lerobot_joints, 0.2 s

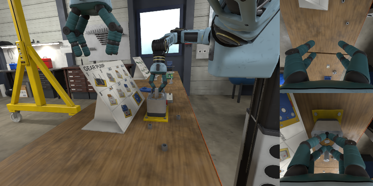R joints 100 32 -106 122 -86 62 76, 350 -5 117, -1 25 -97, -98 -21 -4, 3, tips 19 -7 131, 19 12 131, -19 6 130, -19 -6 130. L joints 121 81 -92 110 -75 114 -131, 380 376 310, 0 0 -100, -96 -27 0, 57, tips 18 37 131, 19 -36 131, -19 -37 131, -19 37 131. Torso joints 754. Base. Camera 149 643 294, 41 -87 -27, -91 -41 -5
{"right_j1.pos": 100.5, "right_j2.pos": 31.5, "right_j3.pos": -105.7, "right_j4.pos": 121.7, "right_j5.pos": -86.5, "right_j6.pos": 62.4, "right_j7.pos": 75.9, "right_grip.pos": 2, "right_thumb_x.pos": 18.8, "right_thumb_y.pos": -7.3, "right_thumb_z.pos": 131.0, "right_index_x.pos": 18.6, "right_index_y.pos": 11.5, "right_index_z.pos": 131.0, "right_middle_x.pos": -18.6, "right_middle_y.pos": 5.9, "right_middle_z.pos": 130.4, "right_ring_x.pos": -18.6, "right_ring_y.pos": -5.7, "right_ring_z.pos": 130.3, "left_j1.pos": 120.7, "left_j2.pos": 80.6, "left_j3.pos": -92.1, "left_j4.pos": 110.5, "left_j5.pos": -74.6, "left_j6.pos": 114.4, "left_j7.pos": -131.1, "left_grip.pos": 51, "left_thumb_x.pos": 18.3, "left_thumb_y.pos": 36.8, "left_thumb_z.pos": 130.8, "left_index_x.pos": 18.6, "left_index_y.pos": -36.5, "left_index_z.pos": 131.1, "left_middle_x.pos": -18.6, "left_middle_y.pos": -36.7, "left_middle_z.pos": 131.3, "left_ring_x.pos": -18.6, "left_ring_y.pos": 36.5, "left_ring_z.pos": 131.2, "t1.pos": 754.4, "forward.pos": 0.0, "left.pos": 0.0, "turn_left.pos": 0.0}

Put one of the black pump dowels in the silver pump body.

{"right_j1.pos": 100.4, "right_j2.pos": 31.5, "right_j3.pos": -105.7, "right_j4.pos": 121.7, "right_j5.pos": -86.5, "right_j6.pos": 62.3, "right_j7.pos": 75.9, "right_grip.pos": 6, "right_thumb_x.pos": 18.7, "right_thumb_y.pos": -10.3, "right_thumb_z.pos": 131.0, "right_index_x.pos": 18.6, "right_index_y.pos": 14.6, "right_index_z.pos": 131.0, "right_middle_x.pos": -18.6, "right_middle_y.pos": 9.0, "right_middle_z.pos": 130.4, "right_ring_x.pos": -18.6, "right_ring_y.pos": -8.7, "right_ring_z.pos": 130.3, "left_j1.pos": 120.7, "left_j2.pos": 80.6, "left_j3.pos": -92.1, "left_j4.pos": 110.4, "left_j5.pos": -74.6, "left_j6.pos": 114.4, "left_j7.pos": -131.1, "left_grip.pos": 52, "left_thumb_x.pos": 18.3, "left_thumb_y.pos": 37.3, "left_thumb_z.pos": 130.8, "left_index_x.pos": 18.6, "left_index_y.pos": -36.6, "left_index_z.pos": 131.1, "left_middle_x.pos": -18.6, "left_middle_y.pos": -36.7, "left_middle_z.pos": 131.3, "left_ring_x.pos": -18.6, "left_ring_y.pos": 36.7, "left_ring_z.pos": 131.2, "t1.pos": 754.3, "forward.pos": -0.1, "left.pos": -0.1, "turn_left.pos": 0.0}
